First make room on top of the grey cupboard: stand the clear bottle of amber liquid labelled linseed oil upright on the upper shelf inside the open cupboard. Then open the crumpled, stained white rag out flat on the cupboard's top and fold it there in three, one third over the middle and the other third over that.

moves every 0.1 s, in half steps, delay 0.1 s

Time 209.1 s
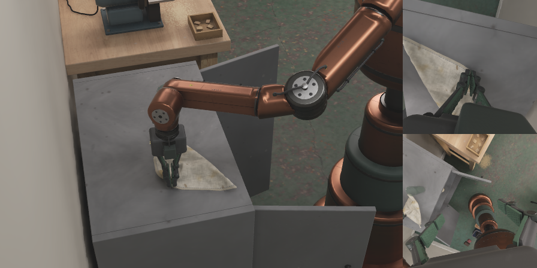C542 R543713702500600500553500585138e606665760 L473810553500600500401500485002e562735549

L515448514
L515450517
L518452516
L522454521500502500500
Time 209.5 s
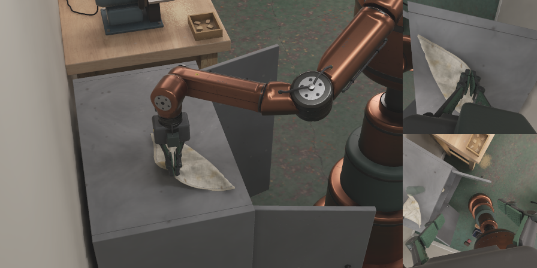C542 R543713702500600500553500585138e606665760 L475801555500600500401499485002e565733545

L526458523500500500500
L526460526
L528462527501498498500
L530464531501496498500
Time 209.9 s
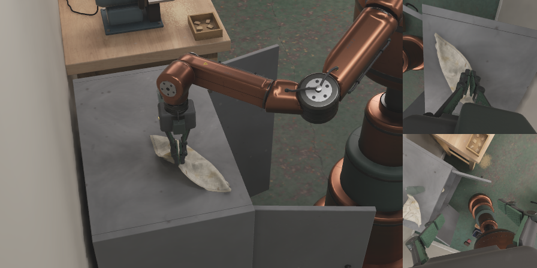C542 R543713702500600500553500585138e606665760 L480794560499600500401499485002e568732542

L535468531
L536470532e516494482
L537472531501498498500
L538474534501496498500
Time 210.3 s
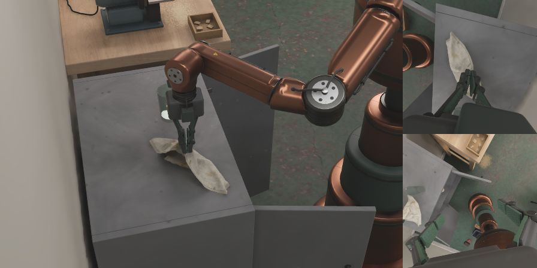C542 R543713702500600500553500585138e606665760 L486788565499600500401499483003e571731539

L538478534
L537480535
L540488535500496500500
L540492537500496500500
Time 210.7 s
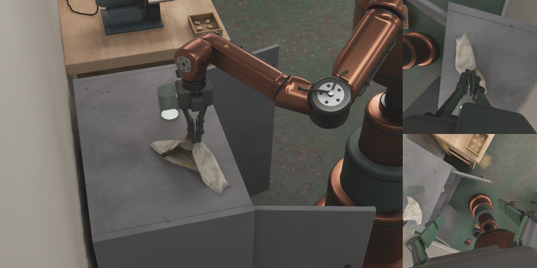C542 R543713702500600500553500585138e606665760 L492785571499600500402499481002e574732537

L540500537501494498500
L539504539501494498500
L539508536501492498500
L539514536500492500500
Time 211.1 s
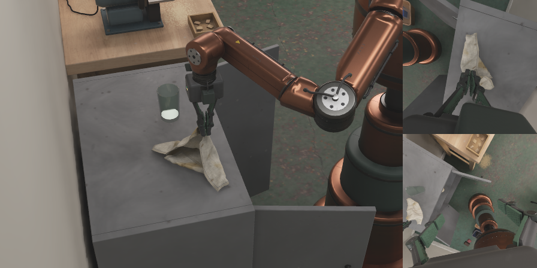C542 R543713702500600500553500585138e606665760 L499785578499600500403499477002e577735537

L539518536501492498500
L539520536501494498500
L537522535501494498500
L535524534500494500500
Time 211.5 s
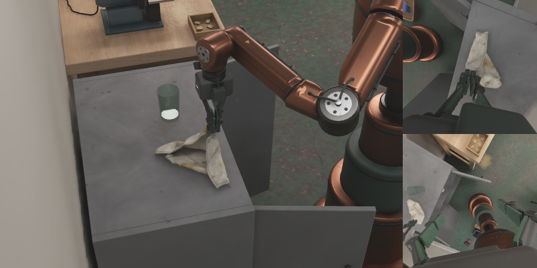C542 R543713702500600500553500585138e606665760 L506789584500600500404500473003e580739537

L535526534500492500500
L534528533500492500500
L535528534501492498500
L534528533501492498500
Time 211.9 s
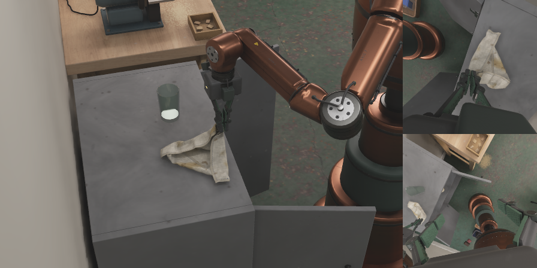C542 R543713702500600500553500585138e606665760 L512793590500600500405500468003e583743539

L534530533500492500500
L531532529500492500500e515518507
L532536528500492500500
L530538524500492500500
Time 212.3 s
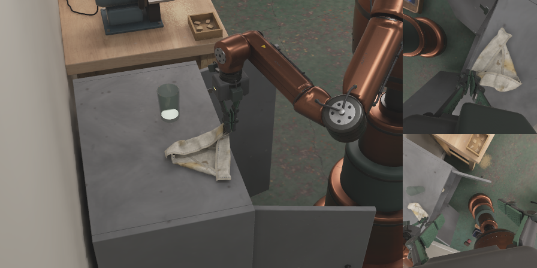C542 R543713702500600500553500585138e606665760 L517799596500600500407500463002e586747540

L529540525500492500500
L526538526500492500500
L524536525500494500500
L522534521500494500500
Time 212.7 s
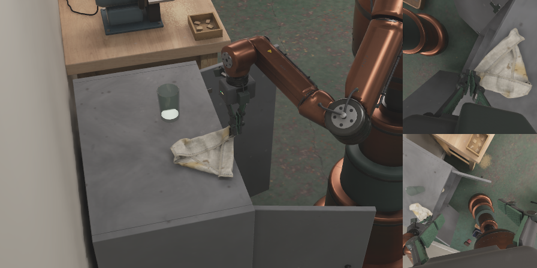C542 R543713702500600500553500585138e606665760 L522806600500600500409500459002e589751542

L518528516
L513520513502496501500
hold
hold
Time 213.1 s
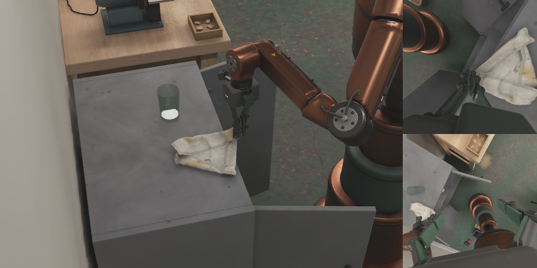C542 R543713702500600500553500585138e606665760 L524810602500600500410500457003e591754543

hold
hold
hold
hold
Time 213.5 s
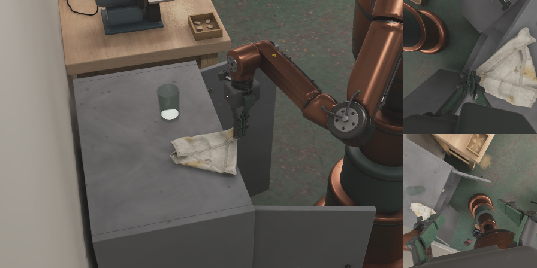C542 R543713702500600500553500585138e606665760 L524810603500600500410500457002e591754543

hold
hold
hold
hold
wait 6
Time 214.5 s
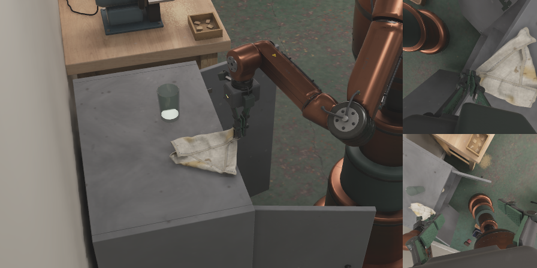C542 R543713702500600500553500585138e606665760 L524810602500600500410500457003e591754543

hold
hold
hold
hold
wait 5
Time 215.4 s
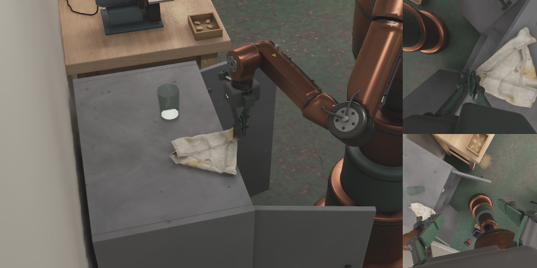C542 R543713702500600500553500585138e606665760 L524810602500600500410500457002e591754543

hold
hold
hold
hold
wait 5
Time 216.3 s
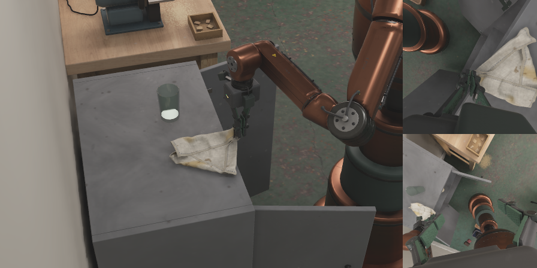C542 R543713702500600500553500585138e606665760 L524810602500600500410500457002e591754543

hold
hold
hold
hold
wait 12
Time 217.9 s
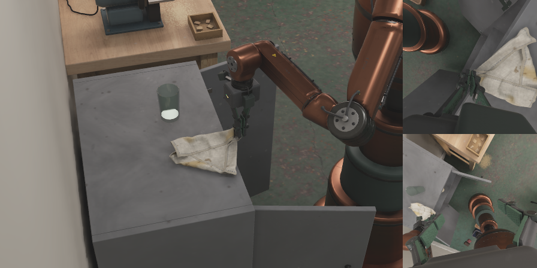C542 R543713702500600500553500585138e606665760 L524810602500600500410500457003e591754543

hold
hold
hold
hold
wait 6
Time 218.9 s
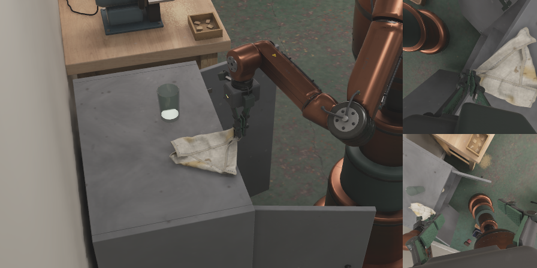C542 R543713702500600500553500585138e606665760 L524810602500600500410500457002e591754543

hold
hold
hold
hold
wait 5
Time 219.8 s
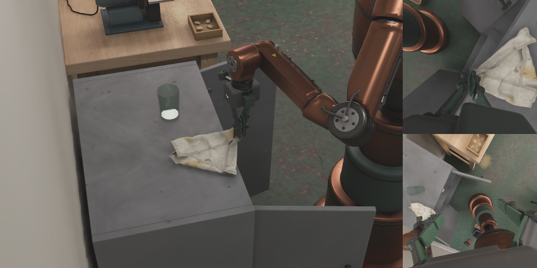C542 R543713702500600500553500585138e606665760 L524810602500600500410500457003e591754543

hold
hold
hold
hold
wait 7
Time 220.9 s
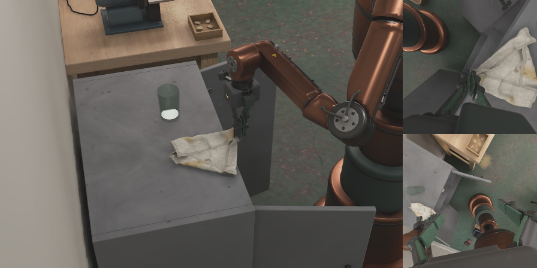C542 R543713702500600500553500585138e606665760 L524810602500600500410500457002e591754543

hold
hold
hold
hold
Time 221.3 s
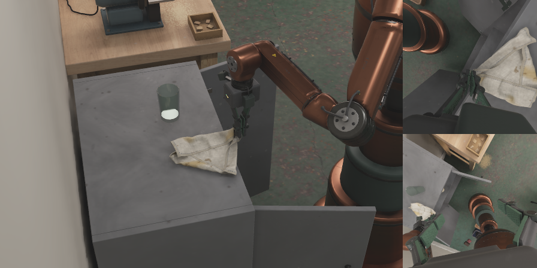C542 R543713702500600500553500585138e606665760 L524810602500600500410500457003e591754543

hold
hold
hold
hold
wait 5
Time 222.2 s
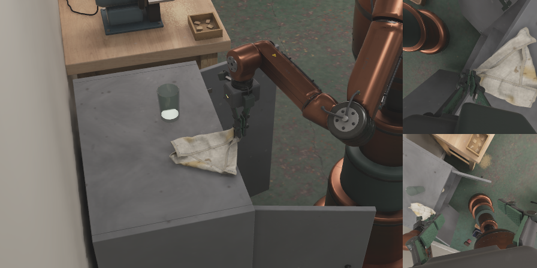C542 R543713702500600500553500585138e606665760 L524810602500600500410500457003e591754543

hold
hold
hold
hold
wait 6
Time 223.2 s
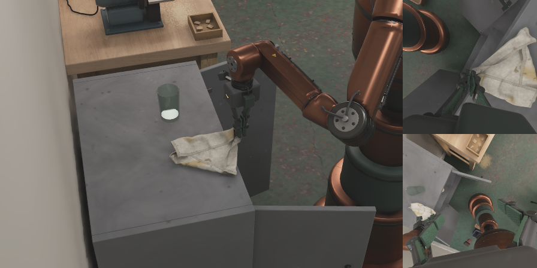C542 R543713702500600500553500585138e606665760 L524810602500600500410500457002e591754543

hold
hold
hold
hold
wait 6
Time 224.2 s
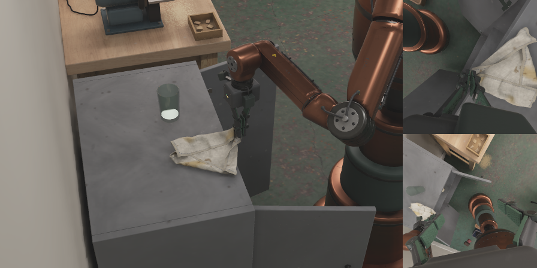C542 R543713702500600500553500585138e606665760 L524810602500600500410500457003e591754543

hold
hold
hold
hold
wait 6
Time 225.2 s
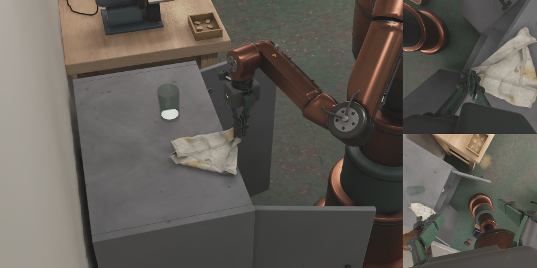C542 R543713702500600500553500585138e606665760 L524810602500600500410500457002e591754543

hold
hold
hold
hold
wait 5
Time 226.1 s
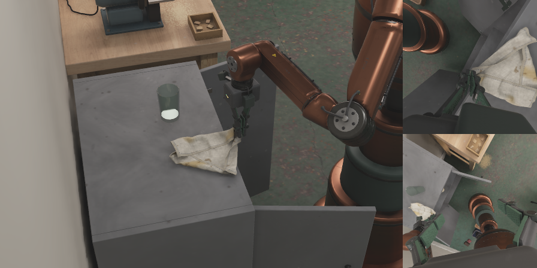C542 R543713702500600500553500585138e606665760 L524810602500600500410500457003e591754543

hold
hold
hold
hold
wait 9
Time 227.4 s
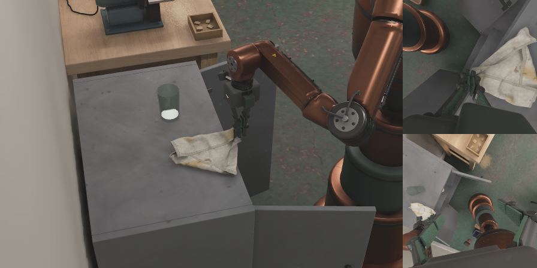C542 R543713702500600500553500585138e606665760 L524810602500600500410500457002e591754543

hold
hold
hold
hold
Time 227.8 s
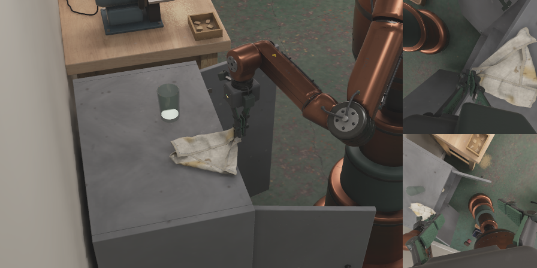C542 R543713702500600500553500585138e606665760 L524810602500600500410500457002e591754543

hold
L498492499498502499500
L495484497497504501500
L490472494499506502500
L486462491500510504500
L482452491500512504500
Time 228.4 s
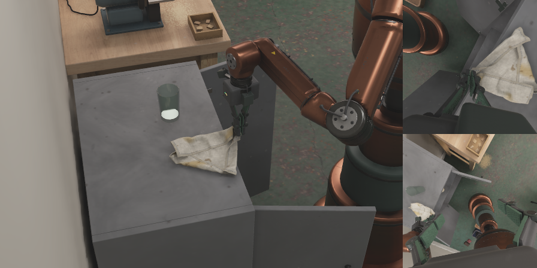C542 R543713702500600500553500585138e606665760 L523806601499600499408499460003e589752543

L480446490498514503500
L478440491498514503500e473466487
L478440491498514503500
L477438492498514503500
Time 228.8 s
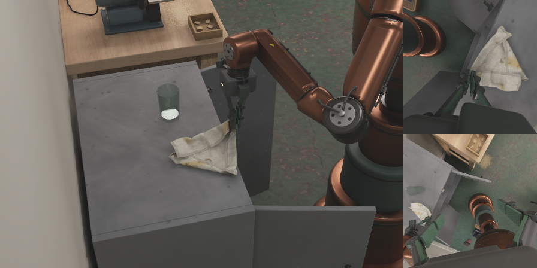C542 R543713702500600500553500585138e606665760 L518795599496600499405495469003e585747540

L477438492498514503500
L475438491497514505500
L476442489498514506500
L475444487498516506500e478448479
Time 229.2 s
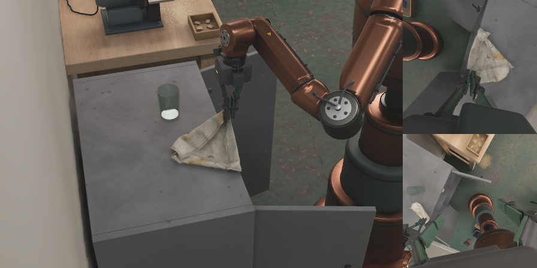C542 R543713702500600500553500585138e606665760 L514786598493600498403493477003e581742539

L475444487497516505500e475432472
L474440486497516505500
L474440488498516506500e480444483
L473438490497516508500e481440481
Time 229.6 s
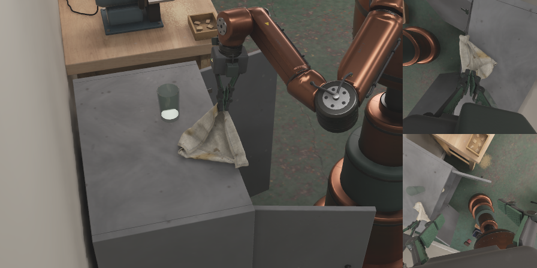C542 R543713702500600500553500585138e606664760 L510776595489599497402489486002e577731535

L473440490497516508500e481428478
L473440490497516508500
L474440488497516508500
L474442488497516508500
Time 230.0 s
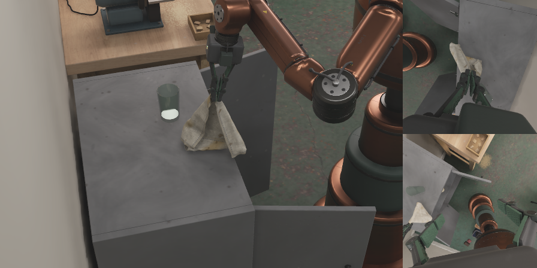C542 R543713702500600500553500585138e606665760 L504764593483599496401483498003e574720532

L474440488497516508500e490460494
L474440488496516507500e490444489
L476440489496516507500e492428486
L475440491496516507500
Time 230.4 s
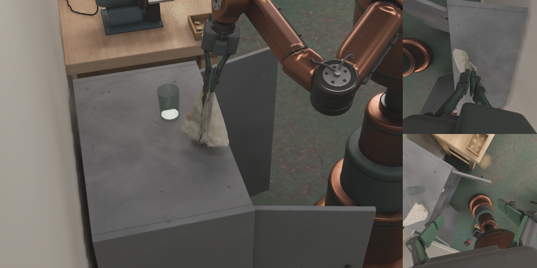C542 R543713702500600500553500585138e606665760 L500755591479598496402480507003e573711530

L473440490497516508500
L470440491497516508500
L469442490497516508500
L465444487497518508500
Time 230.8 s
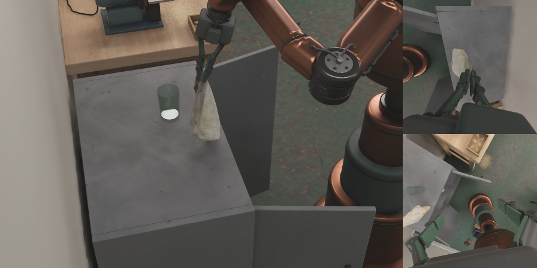C542 R543713702500600500553500585138e606665760 L494743589474597497405475518003e571704530

L463446488497518508500
L461446487496520510500
L458448488496520510500
L455452488495522511500
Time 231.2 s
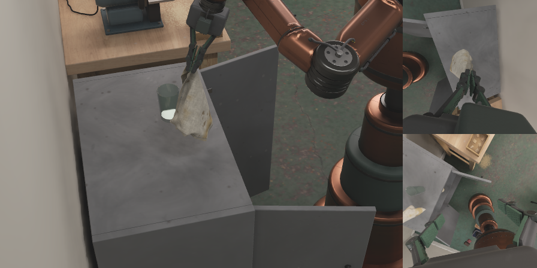C542 R543713702500600500553500585138e606665760 L487734587469595498409471530002e570700530

L454454490495522511500
L452458493496522510500
L451460495498522511500
L448462496498522511500
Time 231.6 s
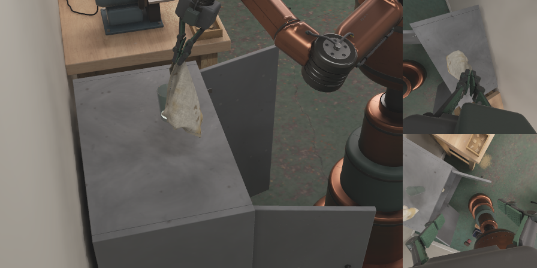C542 R543713702500600500553500585138e606665760 L479727586464593501415467541002e568696531

L448464496497522512500
L444464498497522512500
L443468500497522512500
L440474502497524512500e478496517
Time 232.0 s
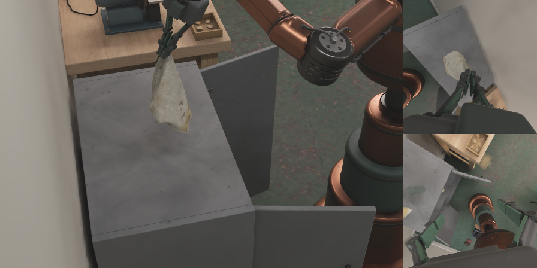C542 R543713702500600500553500585138e606665760 L469721585459591504424463553003e565693533

L440480505498524511500
L439488511499520509500
L438490515498512506500
L439498518500506504500
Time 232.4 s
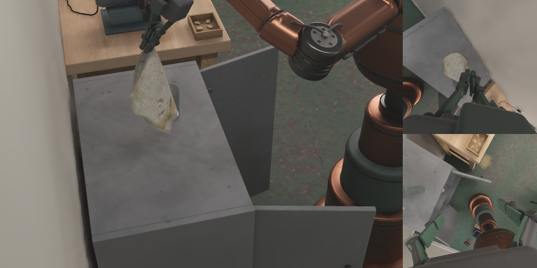C542 R543713702500600500553500585138e606665759 L457719586455589509433460563002e560693538

L439500521
L442502525
L442502525
L443500526
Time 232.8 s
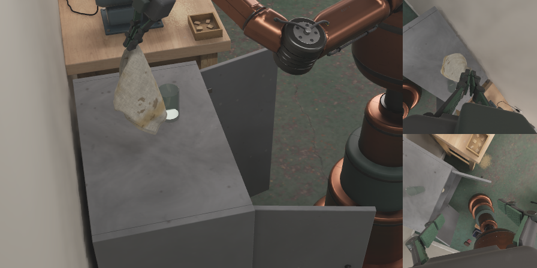C542 R543713702500600500553500585138e606665759 L447719590455589509434460563002e551695547

L443498526
L451498526
L456500524
L465498518
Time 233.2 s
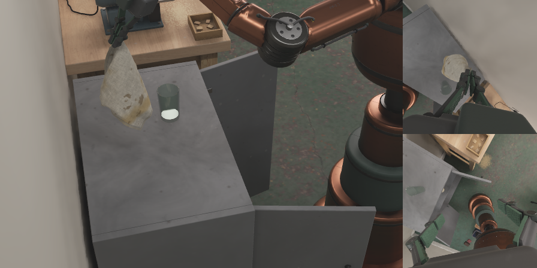C542 R543713702500600500553500585138e606665759 L438719594455589509434460563003e543697556

L474498514
L486496508
L495498504499500502500
hold
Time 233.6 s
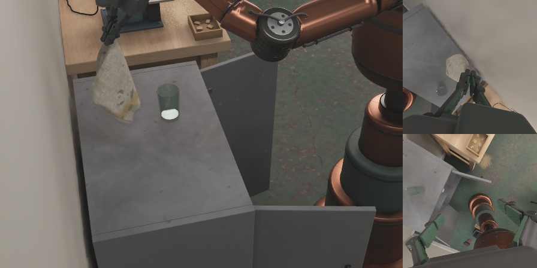C542 R543713702500600500553500585138e606665759 L434719596455589509434460563003e541697561

hold
hold
hold
hold
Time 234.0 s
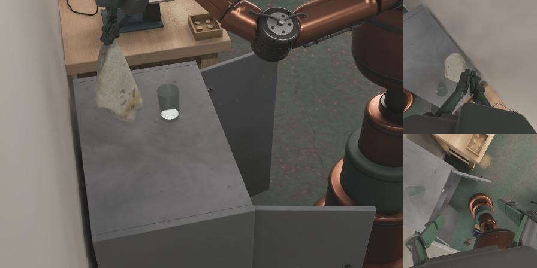C542 R543713702500600500553500585138e606665759 L434719596454589509434460563002e541697560

hold
hold
hold
hold
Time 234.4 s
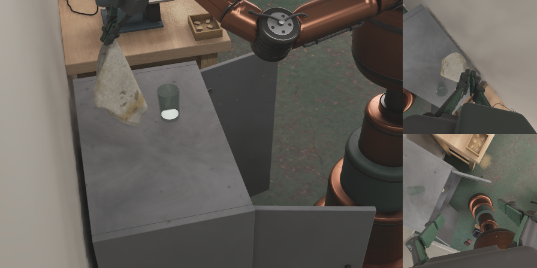C542 R543713702500600500553500585138e606665759 L434719596454588509434460563002e541697560

hold
hold
hold
hold
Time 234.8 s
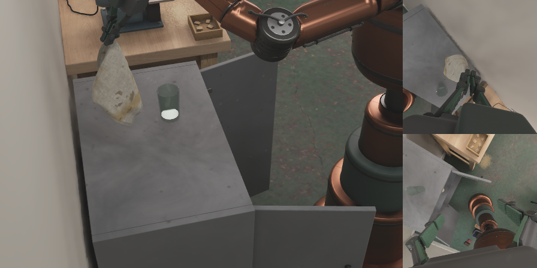C542 R543713702500600500553500585138e606665759 L434719595454588509434460563003e541697560

hold
hold
hold
hold
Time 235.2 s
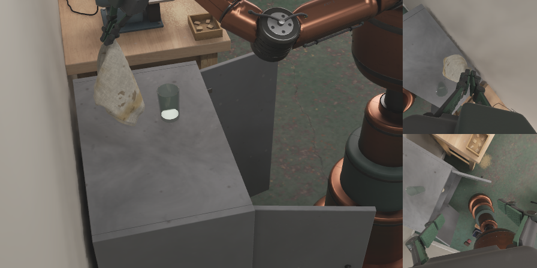C542 R543713702500600500553500585138e606665759 L434719595454588509434460563003e541697560

hold
hold
hold
hold
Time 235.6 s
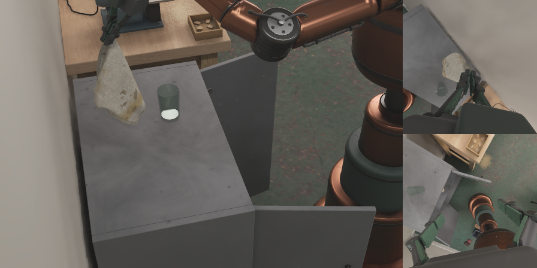C542 R543713702500600500553500585138e606665759 L434719595454589509434460563002e541697560

hold
hold
hold
hold
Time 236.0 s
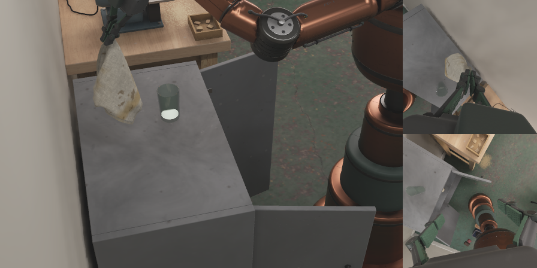C542 R543713702500600500553500585138e606665759 L434719595454588509434460563003e541697560

hold
hold
hold
hold
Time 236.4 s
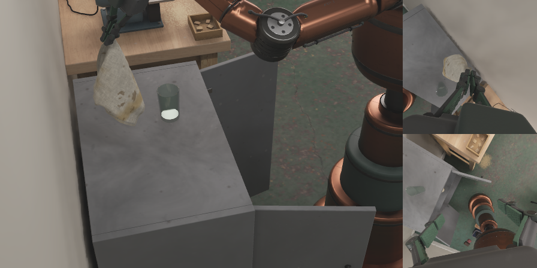C542 R543713702500600500553500585138e606665759 L434719595454588509434460563003e541697560

hold
hold
hold
hold
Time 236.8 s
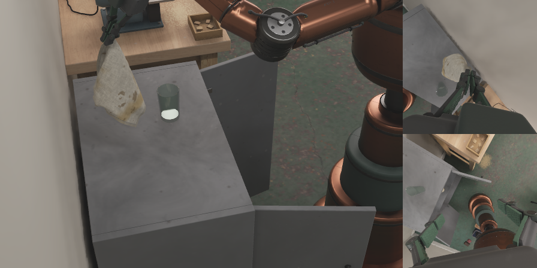C542 R543713702500600500553500585138e606665759 L434719595454589509434460563002e541697560

hold
hold
hold
hold
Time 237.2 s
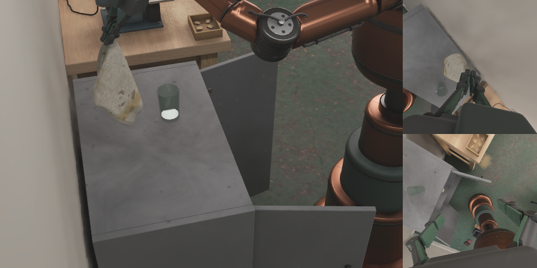C542 R543713702500600500553500585138e606665759 L434719595454588509434460563002e541697560

hold
hold
hold
hold
hold
